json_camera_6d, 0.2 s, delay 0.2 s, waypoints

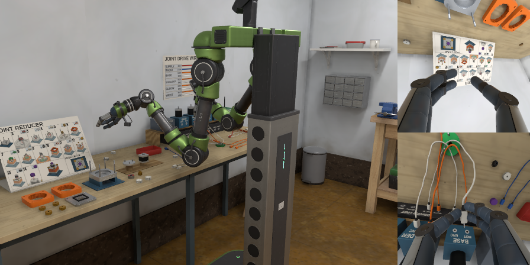R -1 -102 2293, -10 96 28, -46 20 -87, 6, tips 0 -12 145, 12 9 146, -12 12 147. L -448 -37 1640, -78 54 31, -38 -2 -93, 24, tips 0 21 145, 12 -20 147, -12 -20 146. Base. Camera 1443, 0 -97 -24
{"right": {"position": [-0.001, -0.102, 2.293], "rotation": [0.884, 0.215, -0.415, -0.456, 0.204, -0.866], "gripper": 0.006, "thumb": [0.000, -0.012, 0.145], "index": [0.012, 0.009, 0.146], "middle": [-0.012, 0.012, 0.147]}, "left": {"position": [-0.448, -0.037, 1.640], "rotation": [0.492, 0.843, -0.217, -0.379, -0.017, -0.925], "gripper": 0.024, "thumb": [0.000, 0.021, 0.145], "index": [0.012, -0.020, 0.147], "middle": [-0.012, -0.020, 0.146]}, "base": [0.000, 0.000, 0.000]}

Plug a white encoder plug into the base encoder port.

{"right": {"position": [-0.027, -0.065, 2.345], "rotation": [0.772, 0.167, -0.613, -0.635, 0.182, -0.751], "gripper": 0.000, "thumb": [0.000, 0.000, 0.139], "index": [0.012, -0.001, 0.142], "middle": [-0.012, 0.000, 0.142]}, "left": {"position": [-0.448, -0.037, 1.640], "rotation": [0.497, 0.840, -0.218, -0.375, -0.019, -0.927], "gripper": 0.024, "thumb": [0.000, 0.022, 0.146], "index": [0.012, -0.021, 0.147], "middle": [-0.012, -0.021, 0.147]}, "base": [0.000, 0.001, 0.000]}
